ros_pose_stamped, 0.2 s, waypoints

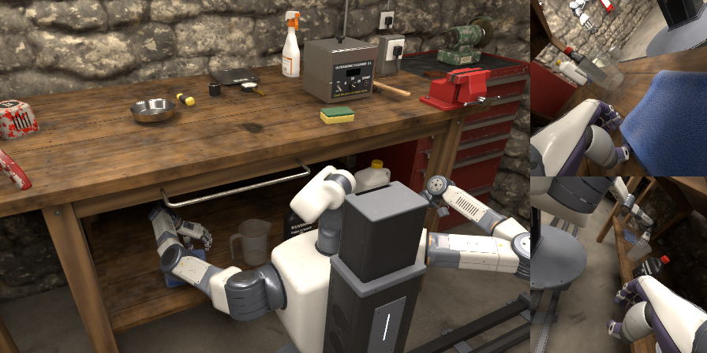R 198 -394 620, 0 -2 -100, 50 87 -1, 30, tips 15 24 125, 21 70 126, 4 69 125, -13 70 121, -28 72 109. L 641 210 445, 3 -19 -98, 45 88 -16, 35, tips 15 -23 124, 21 -73 125, 4 -73 125, -13 -72 122, -28 -74 109. Base. Camera -574 456 1477, 79 -35 -50, -41 -91 -2
right_pose: {position: {x: 0.1978, y: -0.3937, z: 0.6204}, orientation: {x: 0.256, y: 0.967, z: -0.008, w: 0.003}}
right_gripper: {position: 0.0302}
right_thumb: {thumb_x: 0.0150, thumb_y: 0.0243, thumb_z: 0.1245}
right_index: {index_x: 0.0208, index_y: 0.0697, index_z: 0.1258}
right_middle: {middle_x: 0.0042, middle_y: 0.0693, middle_z: 0.1255}
right_ring: {ring_x: -0.0126, ring_y: 0.0695, ring_z: 0.1213}
right_little: {little_x: -0.0280, little_y: 0.0719, little_z: 0.1093}
left_pose: {position: {x: 0.6408, y: 0.2104, z: 0.4449}, orientation: {x: 0.227, y: 0.969, z: -0.089, w: 0.034}}
left_gripper: {position: 0.0349}
left_thumb: {thumb_x: 0.0151, thumb_y: -0.0230, thumb_z: 0.1239}
left_index: {index_x: 0.0211, index_y: -0.0731, index_z: 0.1249}
left_middle: {middle_x: 0.0040, middle_y: -0.0726, middle_z: 0.1250}
left_ring: {ring_x: -0.0127, ring_y: -0.0721, ring_z: 0.1215}
left_little: {little_x: -0.0275, little_y: -0.0742, little_z: 0.1091}
base: {forward: 0.0000, left: 0.0000, turn_left: 0.000}

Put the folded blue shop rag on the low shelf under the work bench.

right_pose: {position: {x: 0.1977, y: -0.3937, z: 0.6205}, orientation: {x: 0.256, y: 0.967, z: -0.007, w: 0.003}}
right_gripper: {position: 0.0301}
right_thumb: {thumb_x: 0.0149, thumb_y: 0.0239, thumb_z: 0.1245}
right_index: {index_x: 0.0208, index_y: 0.0704, index_z: 0.1257}
right_little: {little_x: -0.0279, little_y: 0.0718, little_z: 0.1093}
left_pose: {position: {x: 0.6388, y: 0.2157, z: 0.4440}, orientation: {x: 0.227, y: 0.969, z: -0.097, w: 0.032}}
left_gripper: {position: 0.0290}
left_thumb: {thumb_x: 0.0151, thumb_y: -0.0250, thumb_z: 0.1242}
left_index: {index_x: 0.0211, index_y: -0.0692, index_z: 0.1249}
left_middle: {middle_x: 0.0040, middle_y: -0.0689, middle_z: 0.1249}
left_ring: {ring_x: -0.0127, ring_y: -0.0690, ring_z: 0.1215}
left_little: {little_x: -0.0275, little_y: -0.0710, little_z: 0.1091}
base: {forward: 0.0000, left: 0.0001, turn_left: -0.001}
